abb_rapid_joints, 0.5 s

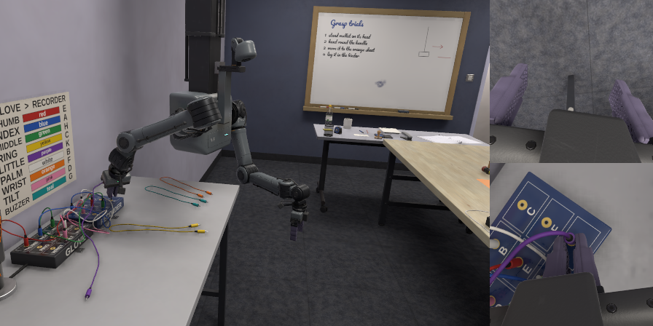R joints 114 36 91 137 35 21 -62, -122 -491 877, -51 26 -82, 45 89 0, 10. L joints 16 -6 -24 80 7 -97 19, 489 49 614, 0 0 -100, 0 -100 0, 94. Torso joints 285. Base. Camera 896 -1538 1436, -38 88 -29, 91 41 5
T_ROB_R: MoveAbsJ [114.3,35.8,90.9,136.7,34.8,20.8,-62.3], vmax, fine, tool0;
T_ROB_R: g_MoveTo 10.5;
T_ROB_L: MoveAbsJ [15.7,-6.5,-24.5,79.7,6.5,-96.6,18.7], vmax, fine, tool0;
T_ROB_L: g_MoveTo 94.0;
Set_torso [285.0];
Set_base [0.0,0.0,0.0];

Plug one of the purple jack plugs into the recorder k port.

T_ROB_R: MoveAbsJ [114.1,36.5,92.0,136.4,34.4,20.0,-61.7], vmax, fine, tool0;
T_ROB_R: g_MoveTo 0.0;
Set_base [0.1,0.0,0.0];
